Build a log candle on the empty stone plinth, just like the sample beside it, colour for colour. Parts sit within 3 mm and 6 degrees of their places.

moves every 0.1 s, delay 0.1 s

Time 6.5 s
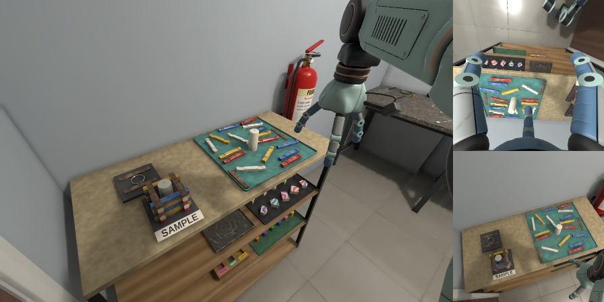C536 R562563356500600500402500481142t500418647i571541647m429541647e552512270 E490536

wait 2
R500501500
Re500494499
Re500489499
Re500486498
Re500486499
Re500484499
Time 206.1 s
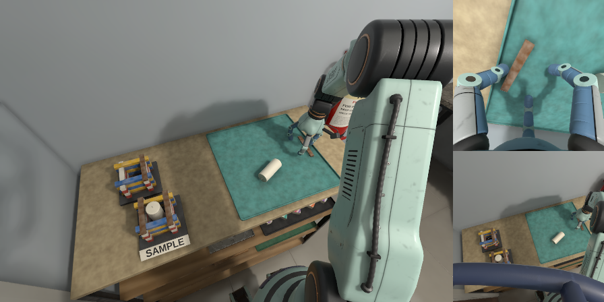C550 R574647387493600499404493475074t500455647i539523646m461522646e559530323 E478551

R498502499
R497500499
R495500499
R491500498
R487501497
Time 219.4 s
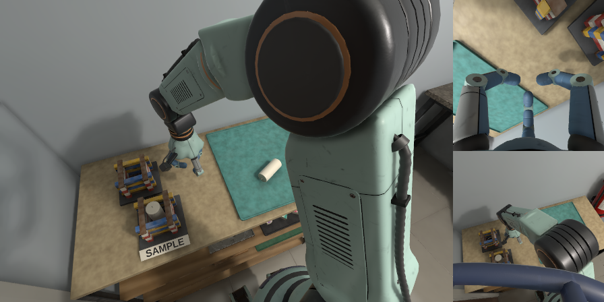C550 R476625344504600501449501586030t500477633i520511633m480511633e523512291 E478551

R528499501501518500500
R529500501500518500500
R529500501500518500500
R528500502501518500500
R528500502501518500500
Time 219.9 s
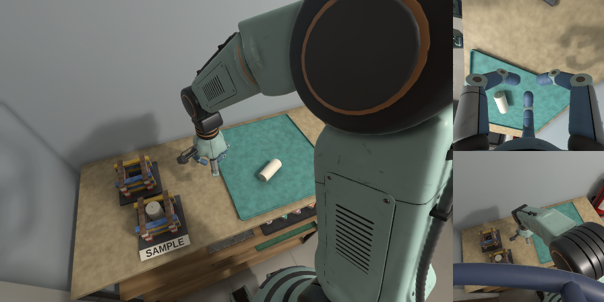C550 R493625345503600501485500599030t500477633i520511633m480511633e530509288 E478551

R529499501500518501500
R529499501500519501500
R528500501500519500500
R528502500500518500500
R528503500500518500500
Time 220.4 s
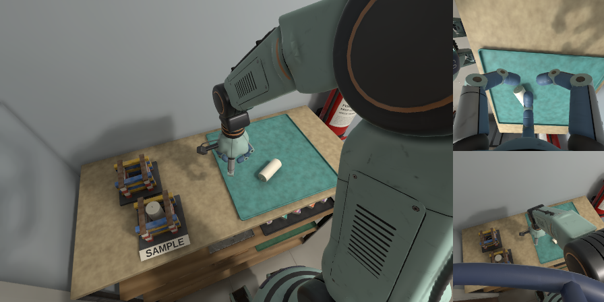C550 R507625345501600500516500599030t500477633i520511633m480511633e536506285 E478551

R528503501501518500500
R529504501501518500500
R528506501500518500500
R526510502500518500500
R524514502500518500500
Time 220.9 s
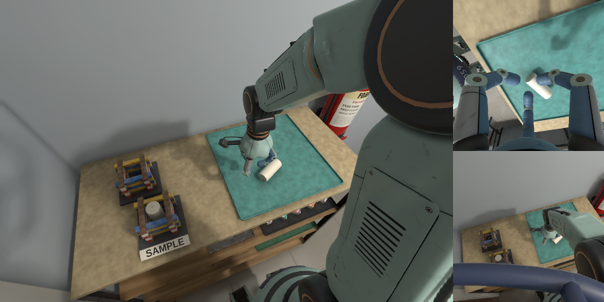C550 R523627346500600500549500587030t500477633i520511633m480511633e539506284 E478551

R520517501500517500500
R513517501500512499500
R506515501500507499500
R501509500
hold
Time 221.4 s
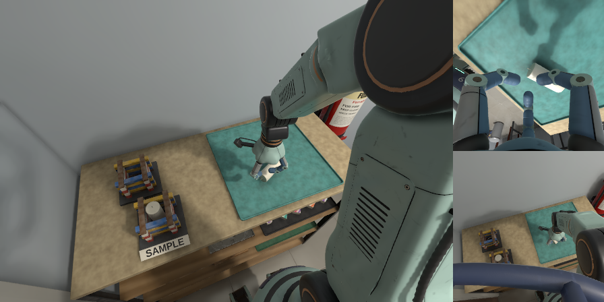C550 R531636346500600500568500573030t500477633i520511633m480511633e540508290 E478551

hold
R500500500
Rt500494500i505503500m495503500
Rt500489504i516509510m485509510
Rt500483512i516509512m484509512
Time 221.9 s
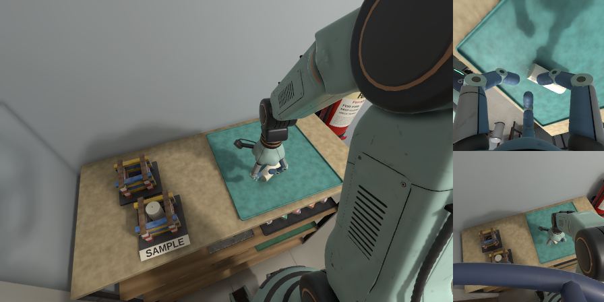C550 R530636346501600500568500574049t500469635i529516639m472516638e540508290 E478551

Rt500483513i514508511m486508511
hold
Rt500495503
Rm499501501
hold
